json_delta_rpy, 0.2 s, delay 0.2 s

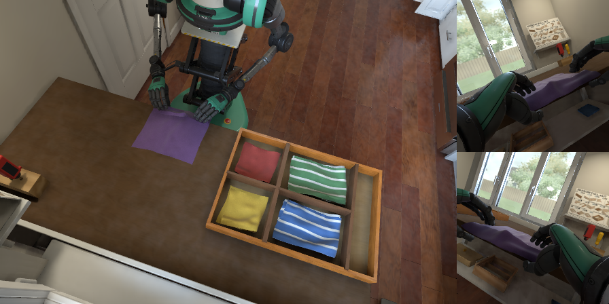R 421 -77 742, 59 49 -64, 69 11 72, 47, tips 15 17 124, 21 80 125, 4 80 125, -12 80 122, -27 82 109. L 418 79 741, 59 -49 -65, -69 11 -71, 50, tips 15 -14 124, 21 -78 126, 4 -79 126, -12 -79 121, -28 -80 109. Base. Camera 1098 355 1764, -47 -8 -88, -30 95 7

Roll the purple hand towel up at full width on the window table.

{"right": {"position": {"x": 0.6, "y": -0.2, "z": 0.2}, "rotation": {"roll": -0.1, "pitch": -0.4, "yaw": -0.2}, "grip": 0.52}, "left": {"position": {"x": 0.7, "y": 0.4, "z": 0.3}, "rotation": {"roll": -0.1, "pitch": -0.5, "yaw": 0.1}, "thumb": {"thumb_x": 0.0, "thumb_y": -1.2, "thumb_z": 0.0}}}
